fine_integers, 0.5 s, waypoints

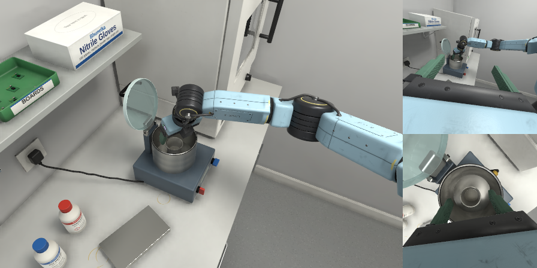R 598 -410 1051, 29 -19 -94, -54 -84 0, 82. L 399 98 1331, 19 -98 -7, -98 -18 -4, 110. Camera 337 116 1698, 21 -65 -73, -92 -39 8
59806,-41045,105149,28782,-8361,5174,8221,39913,9821,133094,13871,-11925,13343,11000

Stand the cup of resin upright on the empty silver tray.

59997,-40961,100023,28776,-8368,5164,8221,39917,9816,133086,13871,-11924,13341,11000
